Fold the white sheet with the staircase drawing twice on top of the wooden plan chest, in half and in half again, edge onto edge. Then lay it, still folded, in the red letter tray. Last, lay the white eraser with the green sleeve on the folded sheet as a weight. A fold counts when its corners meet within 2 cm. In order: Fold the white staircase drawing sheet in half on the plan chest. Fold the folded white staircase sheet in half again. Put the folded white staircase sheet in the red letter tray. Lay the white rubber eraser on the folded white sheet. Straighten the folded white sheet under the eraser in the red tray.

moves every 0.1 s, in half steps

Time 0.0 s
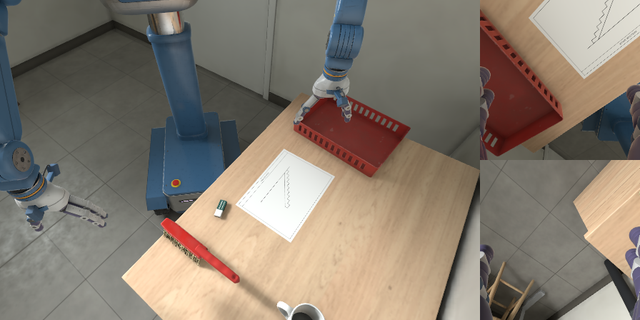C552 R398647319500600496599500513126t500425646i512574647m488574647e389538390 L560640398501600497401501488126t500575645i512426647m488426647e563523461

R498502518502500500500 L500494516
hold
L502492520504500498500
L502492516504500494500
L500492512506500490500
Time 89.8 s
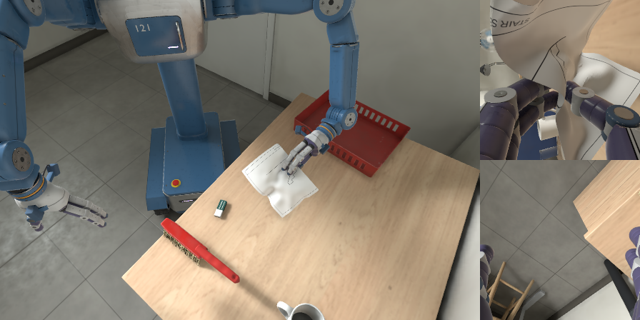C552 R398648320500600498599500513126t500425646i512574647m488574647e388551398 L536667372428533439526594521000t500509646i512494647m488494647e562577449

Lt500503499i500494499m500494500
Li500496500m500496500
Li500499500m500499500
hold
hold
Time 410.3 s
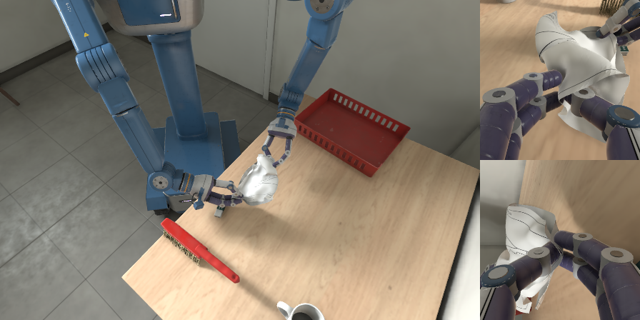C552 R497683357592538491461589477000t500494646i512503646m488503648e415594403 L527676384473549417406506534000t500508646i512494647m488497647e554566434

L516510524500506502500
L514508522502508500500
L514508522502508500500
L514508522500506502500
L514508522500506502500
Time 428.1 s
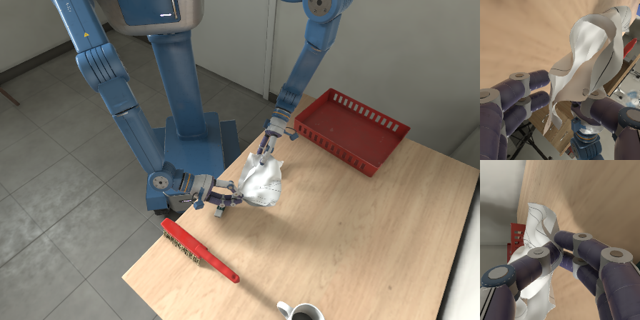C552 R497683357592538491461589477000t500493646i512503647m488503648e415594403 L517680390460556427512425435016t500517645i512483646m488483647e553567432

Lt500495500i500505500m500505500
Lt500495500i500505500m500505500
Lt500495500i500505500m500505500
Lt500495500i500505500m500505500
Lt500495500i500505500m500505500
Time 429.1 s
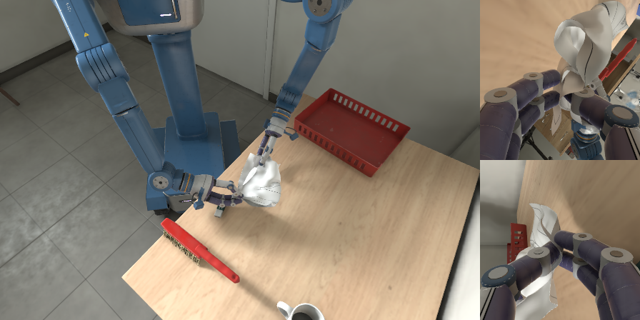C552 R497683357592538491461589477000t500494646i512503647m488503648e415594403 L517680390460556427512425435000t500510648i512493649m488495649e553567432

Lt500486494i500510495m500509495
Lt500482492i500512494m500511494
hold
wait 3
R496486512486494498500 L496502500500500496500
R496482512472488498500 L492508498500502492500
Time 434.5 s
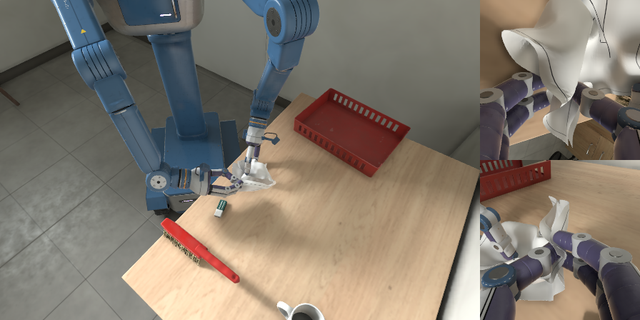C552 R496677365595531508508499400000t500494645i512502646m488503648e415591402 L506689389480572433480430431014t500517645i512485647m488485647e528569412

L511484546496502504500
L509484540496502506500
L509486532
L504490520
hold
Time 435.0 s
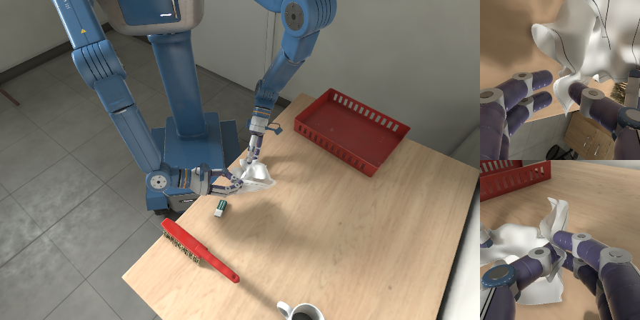C552 R496677365595531508508499400000t500494645i512502646m488503648e415591402 L508686396477569432482428433014t500517645i512485647m488485647e539569419

L500498504
hold
hold
L502488516t500495500i500506500m500505500
L504476528
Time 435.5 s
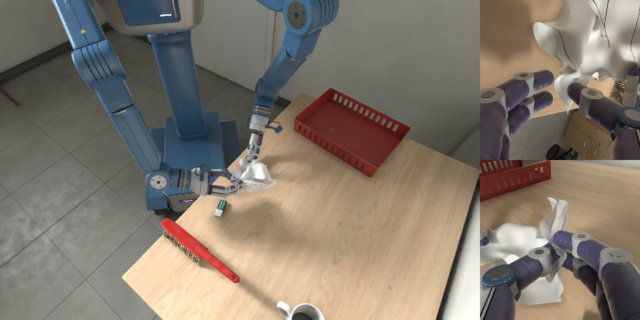C552 R496677365595531508508500400000t500494645i512502646m488503648e415591402 L508684398477570432482428433010t500514645i512487647m488487647e540568420

L506462526i500506500m500505500
L508452516t500495500i500506500m500505500
L514452498i500506500m500505500
L518464482t500495500m500505500
L520478474t500499500i500502499m500501500
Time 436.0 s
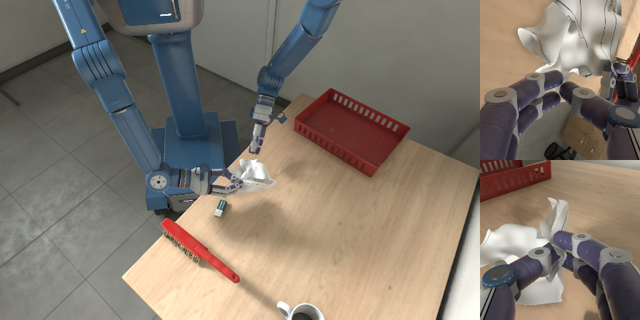C552 R496677365595531508508499400000t500494645i512502646m488503648e415591402 L511674397477570432481428433000t500508645i512495647m488494647e553559433

L520486474t500496498i500504498m500503498
L514492486t500493497i500506497m500506497
L506496498t500490495i500508496m500508496
Lt500494498i500505498m500505499
Lt500499500i500501500m500500501
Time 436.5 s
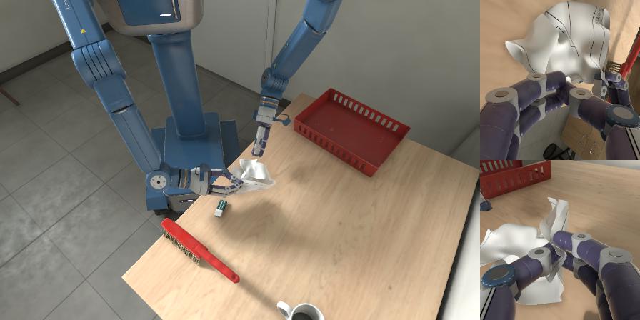C552 R496677365595531508508499400000t500494645i512502646m488503648e415591402 L513673394477570432482428433000t500505644i512497646m488497646e554556434

hold
L502500504t500499500
L502512494498498498500m500501499
L502524482498498496500
L496532480498498494500
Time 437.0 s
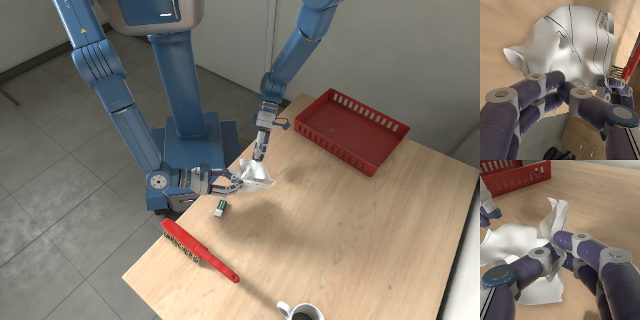C552 R496677365595531508508499400000t500494645i512502646m488503648e415591402 L513677391479569431481428434000t500506645i512497646m488496646e549558428

L490534484498498494500
L486536492498498496500
L484538498500498496500
L482538500500498496500t500495498i500506498m500504499
L482536500t500491495i500509496m500507497
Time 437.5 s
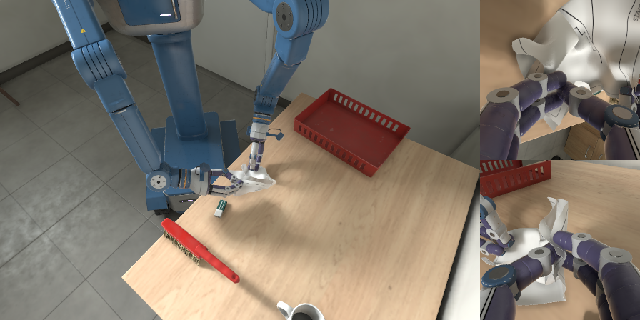C552 R496677365595531508508499400000t500494645i512502646m488503648e415591402 L509687388482569430479428434000t500505645i512499646m488497646e534567415

L482534500
L484528500m500506497
L490514502t500492496i500507497
L496504504
hold
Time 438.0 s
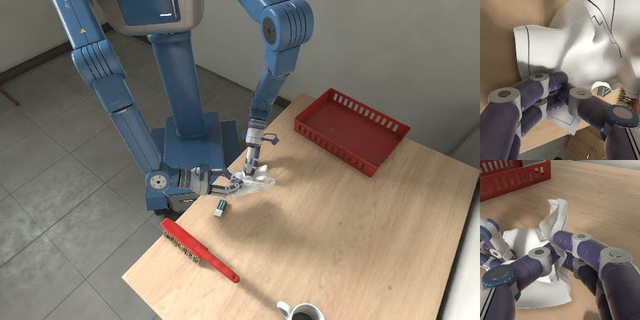C552 R496677365595531508508499400000t500494645i512502646m488503648e415591402 L506692388482569430479428434000t500505644i512499646m488498645e526573412

hold
hold
L502498502514500496500
L502496502530500492500
L502494500538498491500
L500496502536496493500
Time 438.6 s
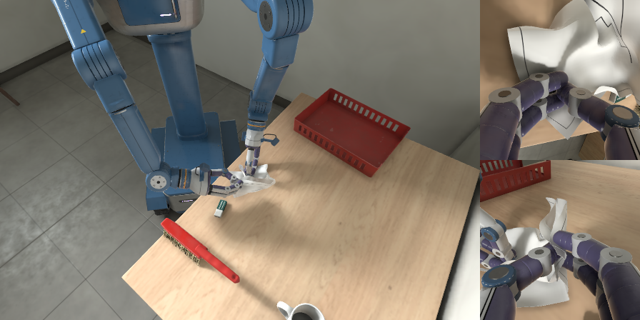C552 R496677365595531508508499400000t500494645i512502646m488503648e415591402 L507692388486581443477441422000t500505644i512499646m488498645e524565410

L500500502528496496500
L500502502518496498500
L500504502510498500500
L498504502504500500500
L492502502
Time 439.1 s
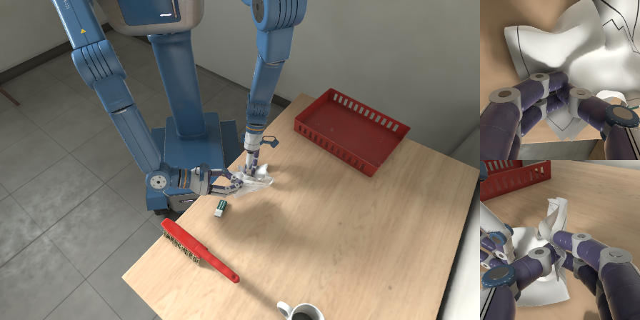C552 R496677365595531508508499400000t500494645i512502646m488503648e415591402 L507692388489589456478454414000t500505644i512500646m488498645e520560408

L486502500
L482500500
L482500500
L484498500
L488498500
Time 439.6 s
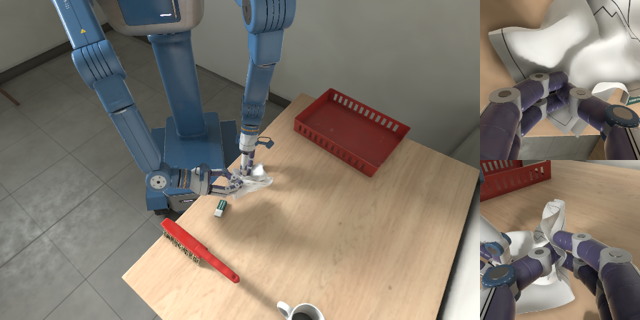C552 R496677365595531508508499400000t500494645i512502646m488503648e415591402 L503693387489589456478454414000t500505644i512499646m488498645e514560406

hold
hold
L498500504
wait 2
L500500502498512500500
L502502502496522502500
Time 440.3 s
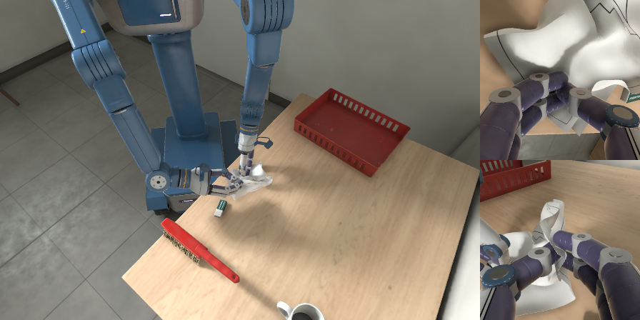C552 R496677365595531508508499400000t500494645i512502646m488503648e415591402 L502693387488589456475454415000t500505644i512499646m488498645e514560406

L502504504496524502500
L500504504496520502500
L496502500498514502500
L492500498498508500500
L488500496498504500500
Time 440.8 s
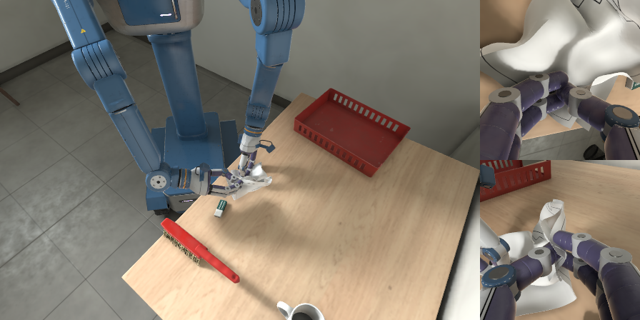C552 R496677365595531508508499400000t500494645i512502646m488503648e415591402 L502693387480587456463452421000t500505644i512499646m488498645e519561408

L486500496500504502500
L488500498500506502500
L488498498500506500500
hold
hold
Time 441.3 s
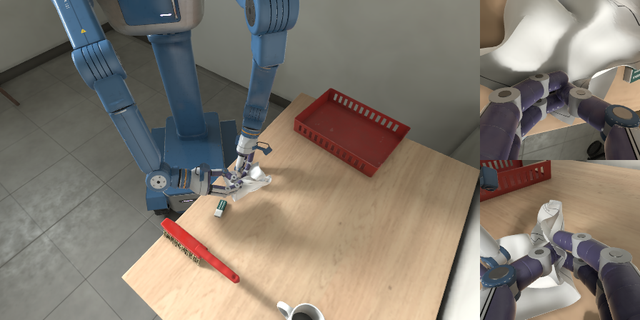C552 R496677365595531508508499400000t500494645i512502646m488503648e415591402 L499693385478588457460452422000t500505644i512499646m488498645e516561407

L498500502
hold
hold
L500486504
L502472506
L504466510500502500500
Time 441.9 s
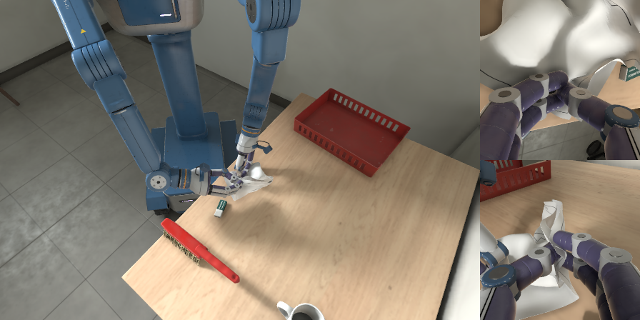C552 R496677365595531508508499400000t500494645i512502646m488503648e415591402 L499691385478587457460452422000t500505644i512499646m488498645e517558407

L510468516500504500500
L516478522500506500500
L522486526502508500500
L524492526502510500500
L520494524502510500500
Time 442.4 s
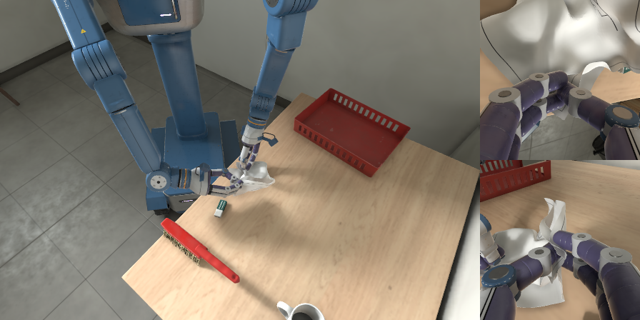C552 R496677365595531508508499400000t500494645i512502646m488503648e415591402 L503686390477588459455453424000t500505644i512499646m488498645e527554413

L512494516
hold
hold
hold
hold
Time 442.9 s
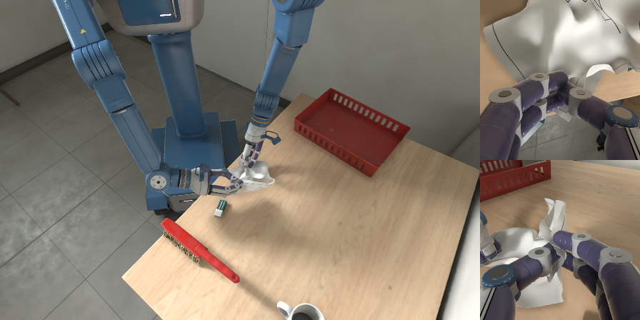C552 R496677365595531508508499400000t500494645i512502646m488503648e415591402 L505685391475588460453453425000t500505644i512499646m488498645e531553415

L512484504500510500500
L526470502502522500500
L538472501502528498500
L544484501502530498500
L536506499504524498500
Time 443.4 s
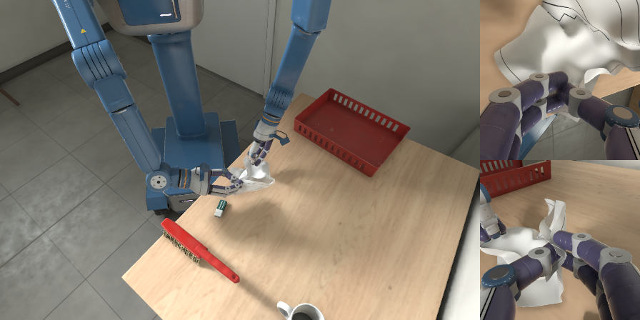C552 R496677365595531508508499400000t500494645i512502646m488503648e415591402 L512681391469589467439454435000t500505644i512499646m488498645e541549423

L520528500502516496500
L498542502
L486544504t500497499i500501499m500501500
L482536504500500500500i500502499
L484528506t500493497i500505497m500504498
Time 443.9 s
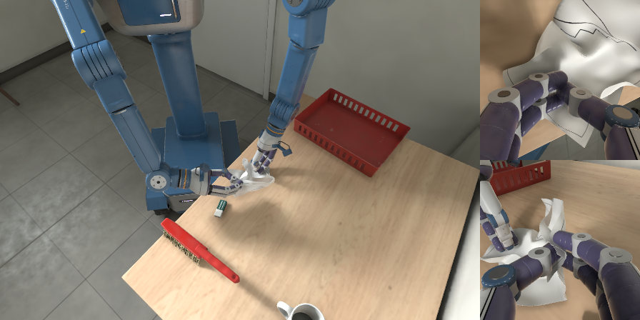C552 R496677365595531508508499400000t500494645i512502646m488503648e415591402 L514691389467590471434456439000t500505645i512499646m488497646e537557418

L490516506t500491496i500507497m500506497
hold
hold
hold
hold
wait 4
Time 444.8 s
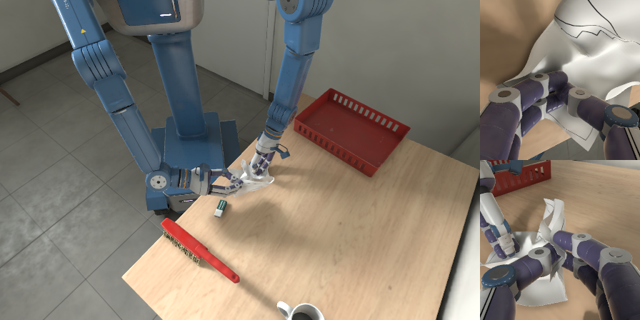C552 R496677365595531508508499400000t500494645i512502646m488503648e415591402 L513693389468590470434456439000t500504644i512499646m488498645e535559416

hold
hold
hold
hold
hold
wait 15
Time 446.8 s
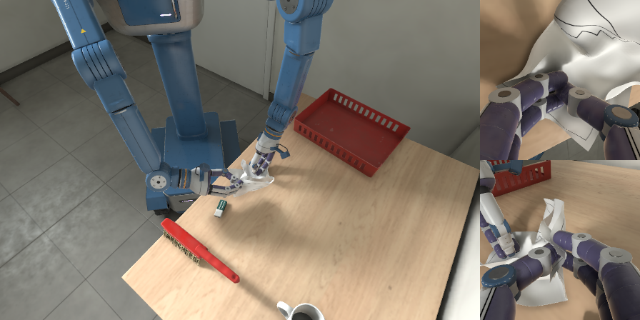C552 R496677365595531508508499400000t500494645i512502646m488503648e415591402 L513693389468590471434456439000t500504644i512499646m488498645e535559416

hold
hold
hold
hold
hold
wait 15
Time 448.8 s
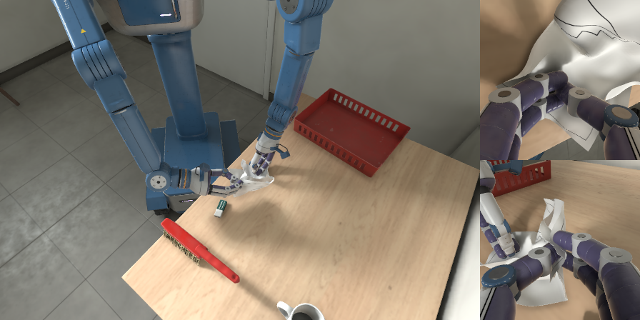C552 R496677365595531508508499400000t500494645i512502646m488503648e415591402 L513693389468590470434456439000t500504644i512499646m488498645e535559416

hold
hold
hold
hold
hold
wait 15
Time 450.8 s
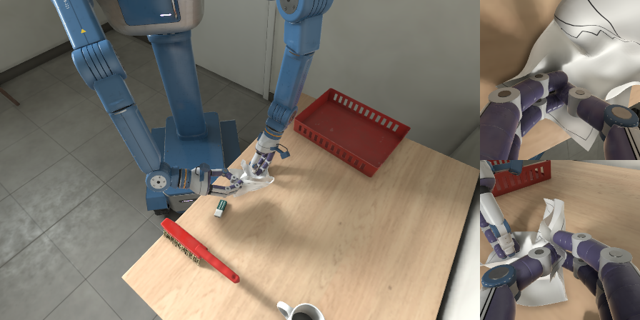C552 R496677365595531508508499400000t500494645i512502646m488503648e415591402 L513693389468590470434456439000t500504644i512499646m488498645e535559416

hold
hold
hold
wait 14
Rt500516491i500491494m500486492
R498492508t500503496i500502498m500498496
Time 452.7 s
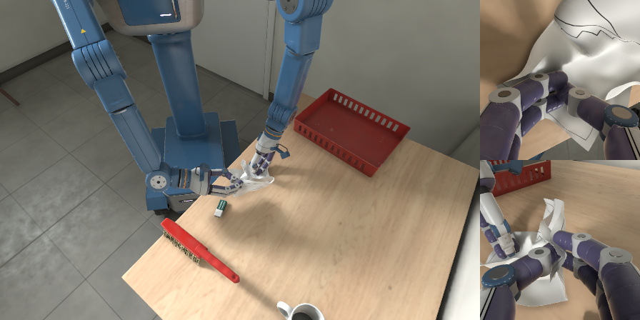C552 R496677365595531508508499400000t500494645i512502646m488503648e415591402 L513693389468590470434456439000t500504644i512499646m488498645e535559416

Rt500490499i500514500m500512498
R496492506t500485501i500516501m500515500
R490490504t500484502i500517502m500516501
R484488504t500492501i500509501m500508501
R474486502t500498500i500503500
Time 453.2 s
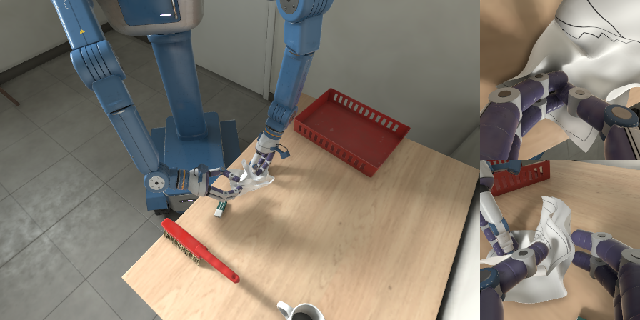C552 R495677364595531508508499400023t500479646i512520647m488520647e414590401 L513693389468590471434456439000t500504644i512499646m488498645e535559416

R462486503i500499500
R454484503498500502500m500499500
R452484505
R458488509500500504500
R468492511
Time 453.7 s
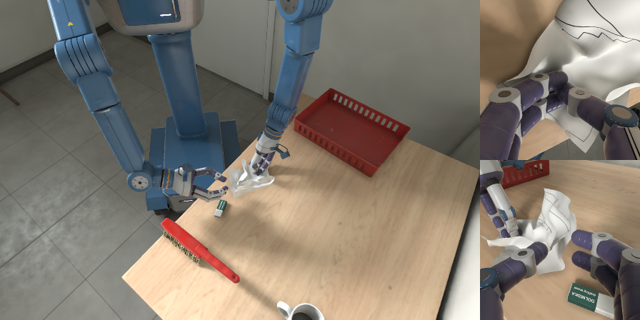C552 R484675363594533507508499400022t500480645i512519647m488519647e410583397 L513693389468590471434456439000t500504644i512499646m488498645e535559416

R484494510500500502500
hold
hold
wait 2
R500496506
hold
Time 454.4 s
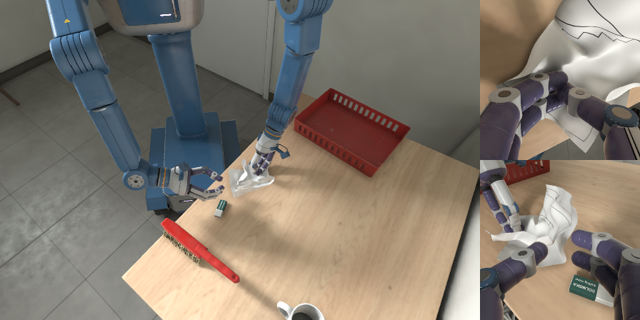C552 R482675364594534507507499400022t500480645i512519647m488519647e410582396 L513693389468590470434456439000t500504644i512499646m488498645e535559416

R500496506
hold
hold
hold
hold
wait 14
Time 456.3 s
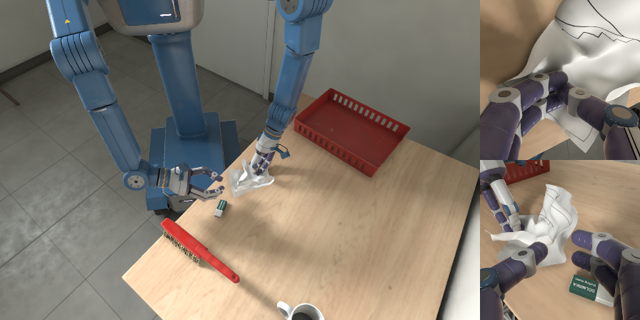C552 R482675363594534507507499400022t500480645i512519647m488519647e410582396 L513693389468590471434456439000t500504644i512499646m488498645e535559416

hold
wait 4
R504508522492494500500
R509522536482490502500
R515530544476488502500
R521530542476490502500
